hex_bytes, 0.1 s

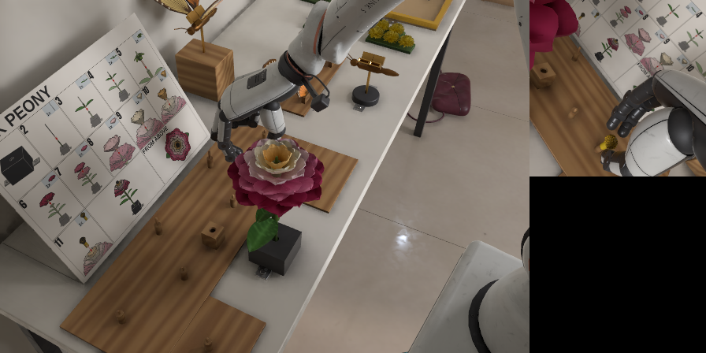R -30 727 736, 0 100 -1, -100 0 5, 30, tips 22 42 176, 33 93 178, 9 93 178, -14 57 92, -30 56 83. Camera 1540, 0 73 68, 100 0 0

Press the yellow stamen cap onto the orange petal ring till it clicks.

800800800800800800CB98008008008008008008007E98008008008007FC7FF80C
